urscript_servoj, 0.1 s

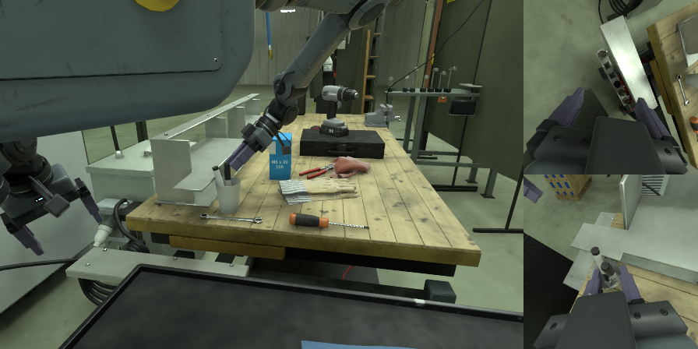R joints 56 96 -97 89 -27 48 37, 340 -519 133, 32 67 -67, 86 -50 -9, 34. L joints -4 6 -50 122 1 -90 42, 311 -73 124, 28 -32 -91, -17 -94 28, 94. Torso joints 604. Base. Camera -295 71 412, 63 -70 -34, -75 -67 -1
servoj([0.9821, 1.6764, -1.6923, 1.5573, -0.4738, 0.8361, 0.6531]) # right
rq_move(163) # right
servoj([-0.0663, 0.0978, -0.8781, 2.1298, 0.0239, -1.5778, 0.7313]) # left
rq_move(0) # left
set_torso([0.604])
set_base([0.000, 0.000, 0.0000])

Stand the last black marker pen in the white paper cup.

servoj([0.9877, 1.7392, -1.6125, 1.5727, -0.5922, 0.8732, 0.6090]) # right
set_base([0.000, 0.000, 0.0002])
